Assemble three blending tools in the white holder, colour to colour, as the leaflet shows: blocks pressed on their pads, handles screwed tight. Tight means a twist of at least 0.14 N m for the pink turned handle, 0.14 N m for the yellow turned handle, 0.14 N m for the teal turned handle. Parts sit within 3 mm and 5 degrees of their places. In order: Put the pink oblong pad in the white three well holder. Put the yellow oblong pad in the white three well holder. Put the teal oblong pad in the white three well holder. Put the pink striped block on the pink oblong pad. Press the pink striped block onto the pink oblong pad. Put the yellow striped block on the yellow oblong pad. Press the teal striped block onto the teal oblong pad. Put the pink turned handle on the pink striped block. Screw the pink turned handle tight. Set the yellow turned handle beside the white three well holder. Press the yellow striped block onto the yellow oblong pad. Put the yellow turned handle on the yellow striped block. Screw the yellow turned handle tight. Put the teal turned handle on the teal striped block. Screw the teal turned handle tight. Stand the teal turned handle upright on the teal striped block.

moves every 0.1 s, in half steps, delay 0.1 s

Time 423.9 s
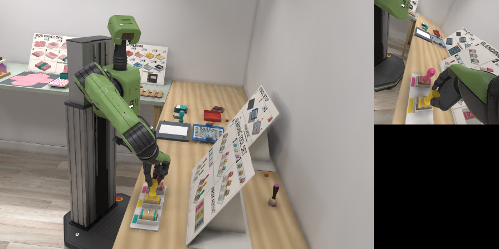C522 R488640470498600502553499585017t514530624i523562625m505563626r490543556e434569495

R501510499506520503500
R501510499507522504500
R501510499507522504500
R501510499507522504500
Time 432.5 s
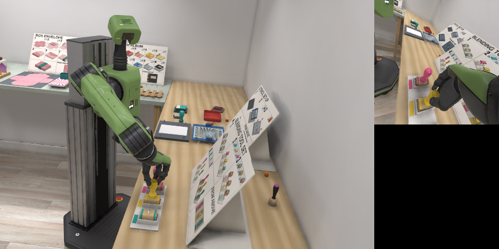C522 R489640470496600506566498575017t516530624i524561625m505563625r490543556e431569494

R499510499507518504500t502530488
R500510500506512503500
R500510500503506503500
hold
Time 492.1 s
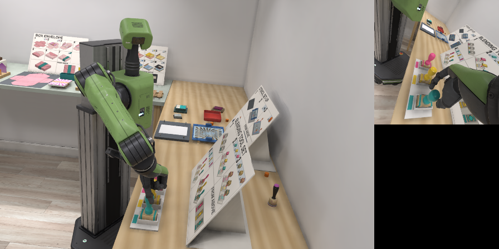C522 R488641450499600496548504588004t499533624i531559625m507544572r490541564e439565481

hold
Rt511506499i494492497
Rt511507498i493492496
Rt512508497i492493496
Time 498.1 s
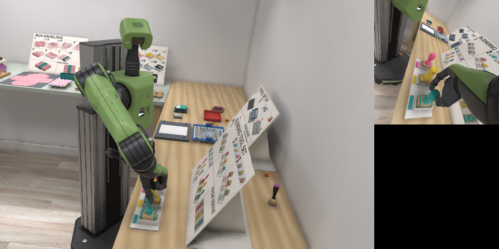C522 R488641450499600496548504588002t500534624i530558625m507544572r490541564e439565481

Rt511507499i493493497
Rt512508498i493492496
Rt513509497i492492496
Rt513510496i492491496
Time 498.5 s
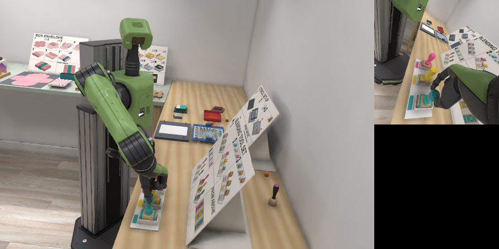C522 R488641450499600496548504588008t505529625i525561625m507544572r490541564e439565481

Rt512511496i493490496
Rt511513496
Rt505500500i497502500
Rt502498499i498504500
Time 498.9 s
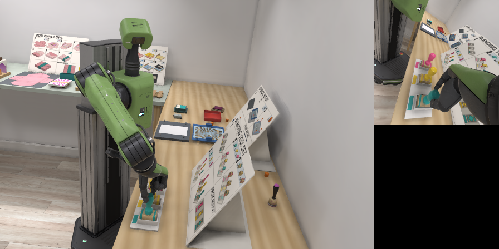C522 R488641450499600496548504588013t516526624i516564625m507544572r490541564e439565481

Rt501496499i499506500
Rt498496500i501504500
Rt492498500i508501500
Rt485503500i514496500
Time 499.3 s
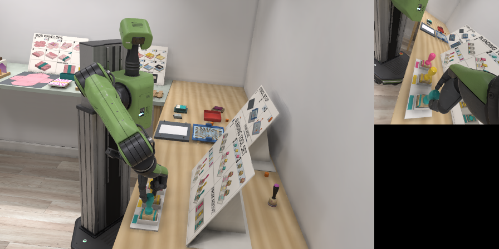C522 R488641450499600496548504588020t516522624i516570625m507544572r490541564e439565481

Rt483508500i516492500
Rt488509500i510492500
Rt498510500i502491499
Rt507512499i495488497
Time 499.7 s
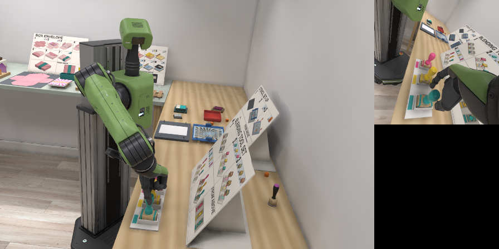C522 R488641450499600496548504588011t499528624i532563625m507544572r490541564e439565481

Rt511513499i493487497
Rt510507500i494491498
Rt511506499i494492497
Rt511506499i493493497
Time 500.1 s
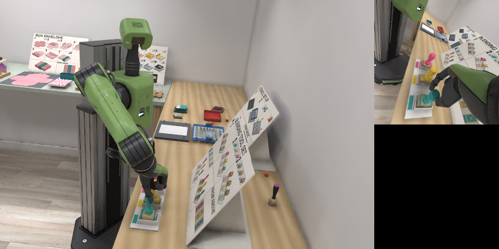C522 R488641450499600496548504588002t501534624i530558625m507544572r490541564e439565481

Rt512507498i493493496
Rt513508497i493492496
Rt513510497i493492496
Rt513511496i493491496
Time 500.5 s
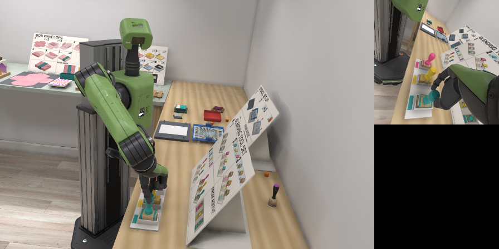C522 R488641450499600496548504588009t505529624i525562625m507544572r490541564e439565481

Rt511512496
Rt509513496
Rt503499500i497502500
Rt501496500i498505500
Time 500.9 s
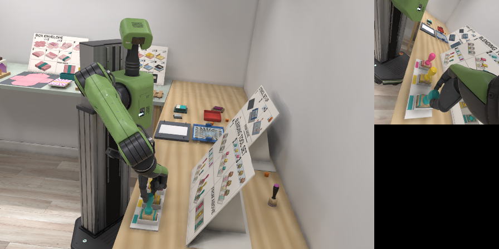C522 R488641450499600496548504588013t516527624i516564625m507544572r490541564e439565481

Rt500495500i499505500
Rt495497500i505503500
Rt487501500i512499500
Rt483506500i516494500
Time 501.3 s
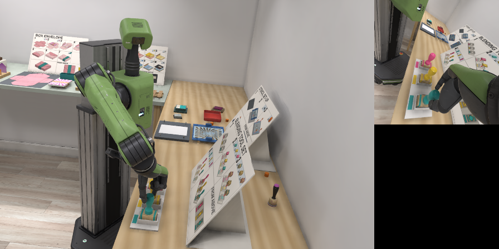C522 R488641450499600496548504588019t516522624i516569625m507544572r490541564e439565481

Rt485509500i514492500
Rt494510500i505491500
Rt504512499i497489498
Rt510513499i492487497
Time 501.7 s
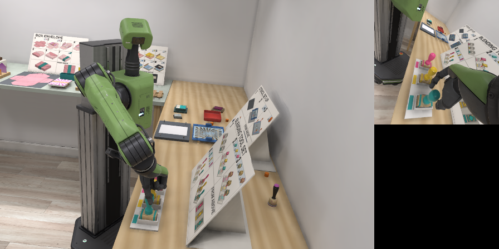C522 R488641450499600496548504588008t497530624i533562625m507544572r490541564e439565481

Rt512507499i494491497
Ri494492497
Rt511506499i494492497
Rt511507498i493492496
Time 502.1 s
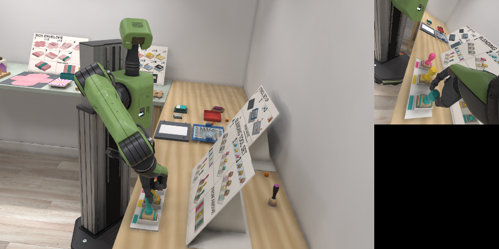C522 R488641450499600496548504588004t502532624i529559625m507544572r490541564e439565481

Rt512508497i493492496
Rt513509497i493492496
Rt513511497i493491497
Rt512512497i494490497
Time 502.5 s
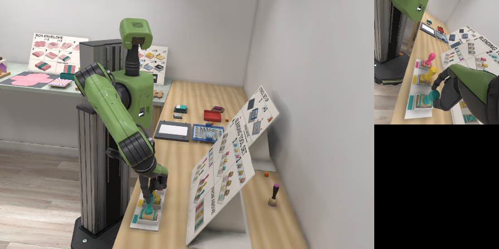C522 R488641450499600496548504588011t509528624i522563625m507544572r490541564e439565481

Rt510513496
Rt504499500i496501500
Rt502497500i498504500
Rt501495500i499505500
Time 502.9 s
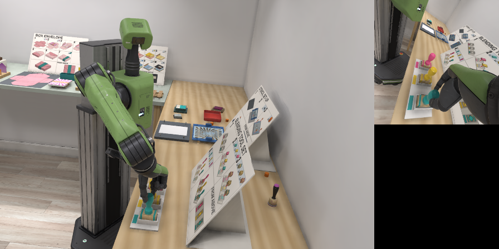C522 R488641450499600496548504588014t516526624i515565626m507544572r490541564e439565481

Rt497496499i502504499
Rt490499499i509501499
Rt484505500i515496500
Rt483508500i516492500
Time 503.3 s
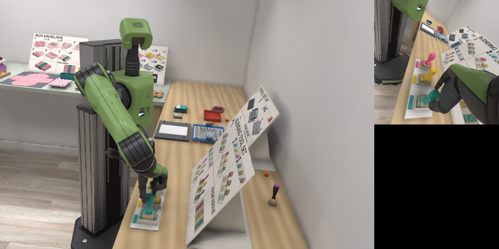C522 R488641450499600496548504588020t513522624i518569625m507544572r490541564e439565481

Rt490509500i509491500
Rt500511500i500490499
Rt508513499i493488497
Rt510512499i492488497
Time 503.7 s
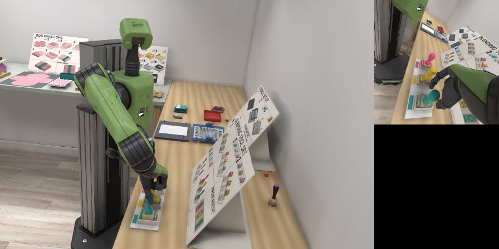C522 R488641450499600496548504588006t498532624i532560625m507544572r490541564e439565481

Rt511507499i494492497
Rt511506499
Rt512506499i494493497
Rt512507498i493493496
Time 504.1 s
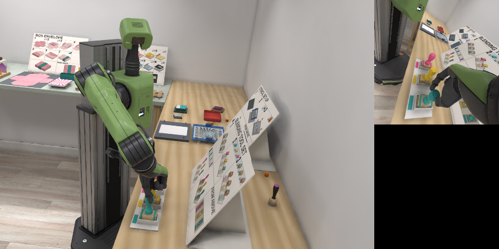C522 R488641450499600496548504588004t502533624i529559625m507544572r490541564e439565481

Rt513508497i492492496
Rt513509497i493491496
Rt513511496i494490496
Rt511513496i495490496
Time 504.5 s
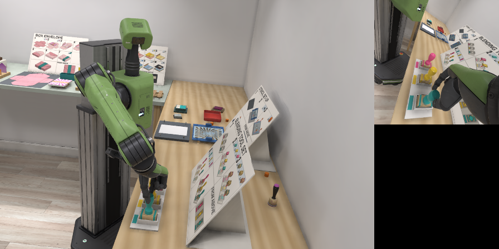C522 R488641450499600496548504588011t508528624i521563625m507544572r490541564e439565481

Ri498489497
Rt503498500i498503501
Rt501495500i499506501
Rt499495500i500505500
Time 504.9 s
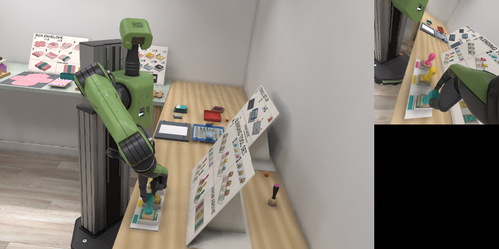C522 R488641450499600496548504588013t517527624i515565625m507544572r490541564e439565481

Rt493497500i506503500
Rt486502500i513498500
Rt482507500i516493500
Rt487509500i512491499
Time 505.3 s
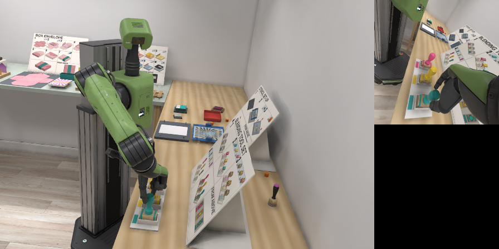C522 R488641450499600496548504588020t510522624i521570626m507544572r490541564e439565481

Rt496510500i504490499
Rt506512499i496489497
Rt510513499i492487497
Rt511507499i494491497
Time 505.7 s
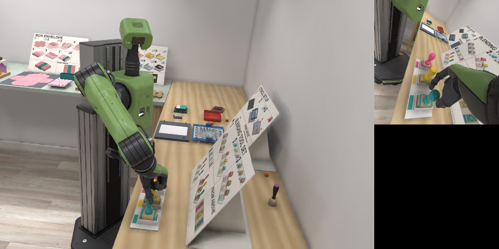C522 R488641450499600496548504588003t500533624i531558625m507544572r490541564e439565481

Ri494492497
Rt511506499i494493497
Rt512507498i493493496
Rt513508497i493493496
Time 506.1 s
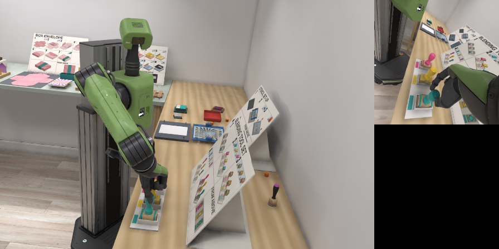C522 R488641450499600496548504588005t502532624i528559625m507544572r490541564e439565481

Rt513509497i493492496
Rt512511497i493491497
Rt511512497i494490497
Rt509513496
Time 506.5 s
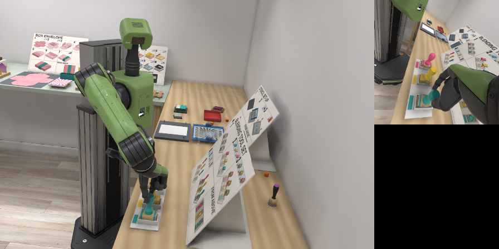C522 R488641450499600496548504588011t510528624i521563625m507544572r490541564e439565481

Rt504499499i497502500
Rt502496499i499504500
Rt501495500i499505500
Rt496496500i503504500
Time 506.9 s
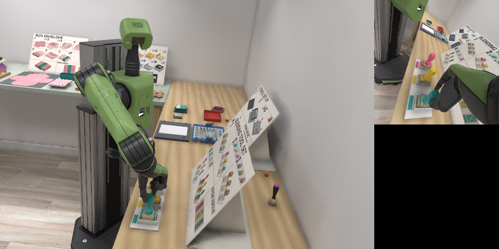C522 R488641450499600496548504588016t517525624i515567625m507544572r490541564e439565481

Rt488500500i510500500
Rt483505500i516495500
Rt484508500i515492500
Rt492509500i507491499
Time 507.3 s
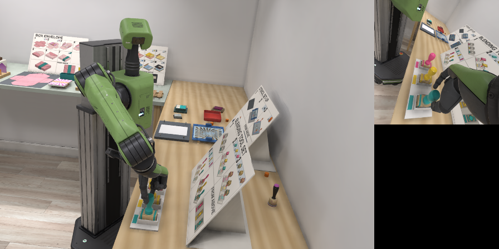C522 R488641450499600496548504588018t506524624i525568626m507544572r490541564e439565481

Rt502511499i499489498
Rt509513499i493487497
Rt511508500i493490498
Rt510506500
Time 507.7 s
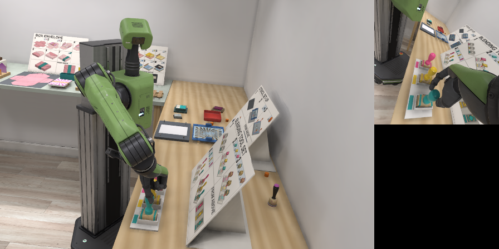C522 R488641450499600496548504588002t500534624i531558625m507544572r490541564e439565481

Rt510506499i494493497
Rt511507498
Rt511508498i494493496
Rt512509498i494493496
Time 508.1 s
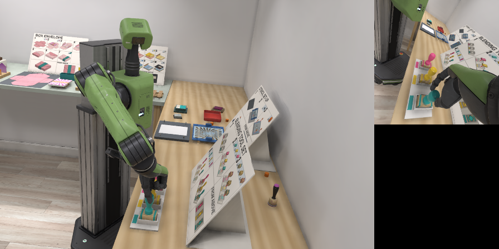C522 R488641450499600496548504588005t503531624i527559625m507544572r490541564e439565481

Ri494492496
Rt511510497i494491496
Rt510511497
Rt504499499i497502500
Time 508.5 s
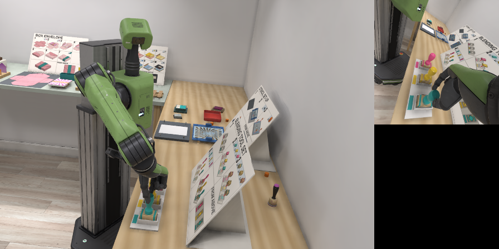C522 R488641450499600496548504588010t508528625i522563625m507544572r490541564e439565481

Rt501497499i499504500
Rt500495499i501506500
R500502500t498496500i502504500
Rt493499500i506501500
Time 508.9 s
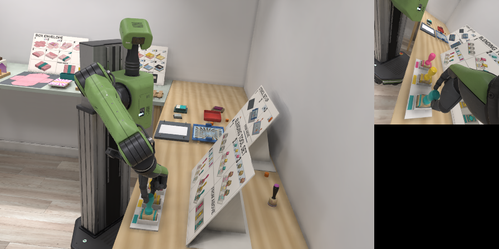C522 R488641450499600496548504588017t511524624i520568625m507544572r490541564e439565481

Rt489504500i510496500
Rt488508500i512493500
Rt493508500i508492500
Rt500510500i500491499
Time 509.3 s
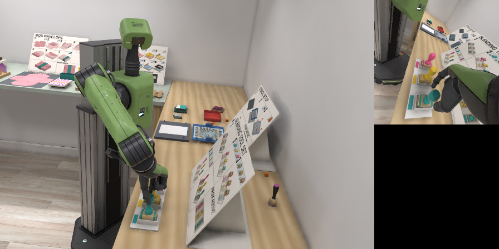C522 R488641450499600496548504588014t501526624i530566625m507544572r490541564e439565481

Rt507512500i494488498
Rt510512499i492487497
Rt510507500i494491498
Rt510506499i495492497
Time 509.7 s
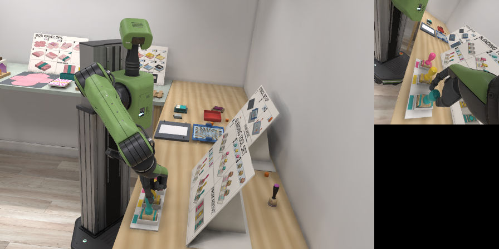C522 R488641450499600496548504588002t500534624i530558625m507544572r490541564e439565481

hold
Rt510507499
Ri495492497
hold
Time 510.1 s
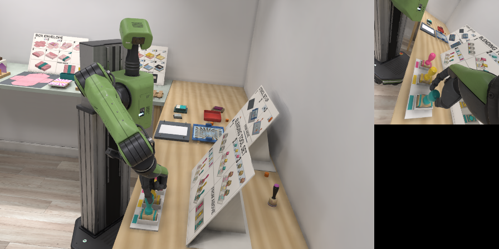C522 R488641450499600496548504588004t502532624i529558625m507544572r490541564e439565481

Ri495492497
Rt509508499i495492497
Rt510509499
Rt500499500i501503500
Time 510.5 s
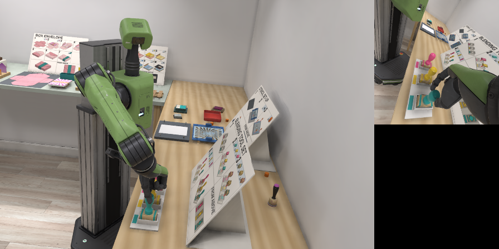C522 R488641450499600496548504588006t503531624i527560626m507544572r490541564e439565481

Rt497497500i503505500
Ri504504500
Rt497498500i503502500
Rt497501500i503499500
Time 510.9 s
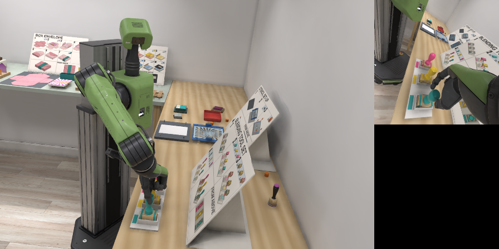C522 R488641450499600496548504588011t500528624i530564626m507544572r490541564e439565481

Rt497502500i503498500
Rt497503500
Rt501505500i499495499
Rt507509500i495491498
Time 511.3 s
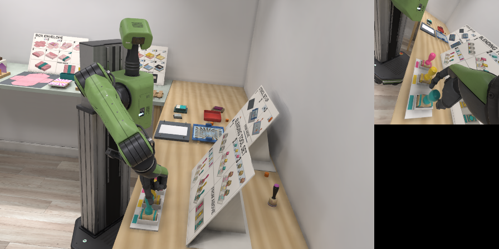C522 R488641450499600496548504588008t496530624i533562626m507544572r490541564e439565481

Rt511512499i492487497
Rt512507499i494491497
hold
hold
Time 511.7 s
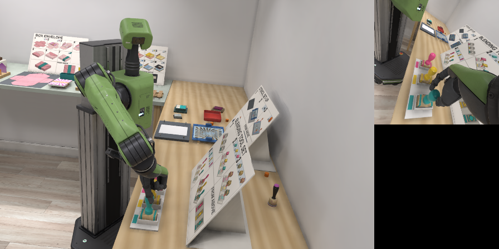C522 R488641450499600496548504588002t501534624i530558625m507544572r490541564e439565481

hold
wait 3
Ri495492497
hold
Rt507510499i495491497
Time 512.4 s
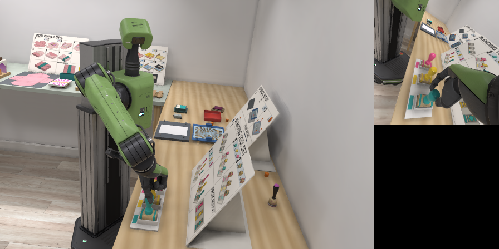C522 R488641450499600496548504588003t501533624i529558625m507544572r490541564e439565481

Rt503505500i498496499
Rt498499500i503502500
Rt497496500i504504500
Rt501494500i501506500
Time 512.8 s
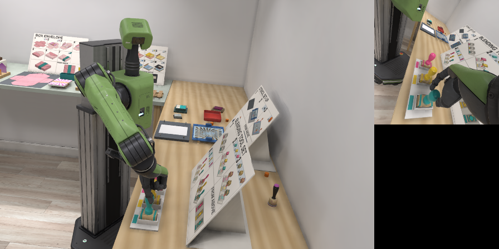C522 R488641450499600496548504588004t499533624i530559625m507544572r490541564e439565481

Rt507491500i494508500
Rt513492500i487508500
Rt514494500i486506500
Rt499501500i501500500
